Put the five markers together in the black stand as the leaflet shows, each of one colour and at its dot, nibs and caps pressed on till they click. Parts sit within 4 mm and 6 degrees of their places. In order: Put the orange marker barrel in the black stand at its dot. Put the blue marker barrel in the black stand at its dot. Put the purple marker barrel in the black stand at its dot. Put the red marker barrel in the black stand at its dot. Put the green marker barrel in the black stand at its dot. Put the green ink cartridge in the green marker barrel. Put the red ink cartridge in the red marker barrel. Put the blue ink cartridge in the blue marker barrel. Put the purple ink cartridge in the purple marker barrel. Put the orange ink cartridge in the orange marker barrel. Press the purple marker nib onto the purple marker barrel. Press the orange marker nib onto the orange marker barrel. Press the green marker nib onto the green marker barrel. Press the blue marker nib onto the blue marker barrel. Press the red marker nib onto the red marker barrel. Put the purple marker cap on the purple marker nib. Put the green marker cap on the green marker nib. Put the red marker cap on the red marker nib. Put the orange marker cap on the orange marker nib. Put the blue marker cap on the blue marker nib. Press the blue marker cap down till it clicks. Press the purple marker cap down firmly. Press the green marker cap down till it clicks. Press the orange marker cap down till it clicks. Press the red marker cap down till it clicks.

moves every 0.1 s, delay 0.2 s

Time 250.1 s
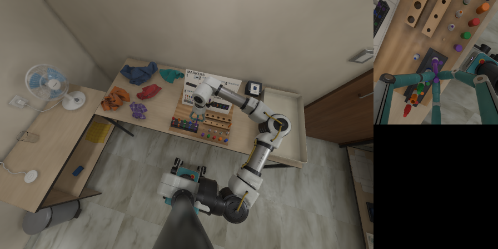C569 R521700338499600497474497403004t500492698i507505698m493505698e600633296

R498538501
R498534500
R498525500
R498517499
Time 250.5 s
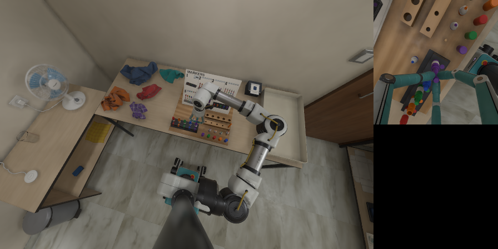C569 R521712339499600497474497404004t500492698i507505698m493505698e601640297

R498509499
hold
hold
hold
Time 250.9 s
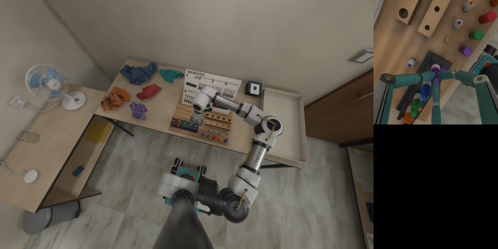C569 R521720339499600497474497403004t500492698i507505698m493505698e601644298

Rt500516494i476486488m524486488
Rt500505498i492495497m508495497
R499498500t500499500i501500500m499500500
Rt500499500i501501500m499501500
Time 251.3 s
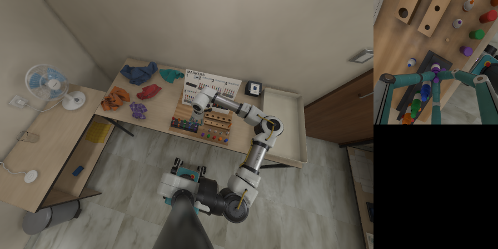C569 R521720339499600497474497403004t500492698i507505698m493505698e601644298

Rt500499500i501501500m499501500
R499499499t500498500i501501500m499501500
Rt500494500i505503500m495503500
Rt500493500i506503500m495503500
